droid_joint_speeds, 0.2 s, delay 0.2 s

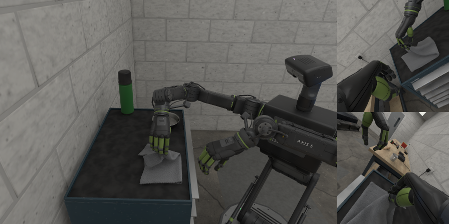R joints 106 61 -88 80 116 -63 -27, 565 -305 107, 14 14 -98, 70 69 20, 0, tips 12 41 124, 21 53 126, 3 54 126, -12 47 121, -28 49 109. L joints 113 12 -89 80 89 -57 31, 534 -108 142, 12 -12 -99, -71 69 -17, 26, tips 15 -26 124, 21 -67 125, 4 -68 125, -13 -68 122, -27 -69 110. Torso joints 346. Camera 1040 188 673, -61 -62 -49, -72 70 2

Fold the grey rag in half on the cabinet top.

[0.36, 0.19, -0.07, -0.04, 0.13, -0.40, -0.10, 1.00, 0.000, 0.000, 0.000, 0.000, 0.000, 0.000, 0.000, 0.000, 0.000, 0.000, 0.000, 0.000, 0.000, 0.000, 0.000, 0.01, 0.00, 0.01, -0.01, 0.01, -0.01, -0.01, 0.73, 0.000, 0.000, 0.000, 0.000, 0.000, 0.000, 0.000, 0.000, 0.000, 0.000, 0.000, 0.000, 0.000, 0.000, 0.000, -0.006]
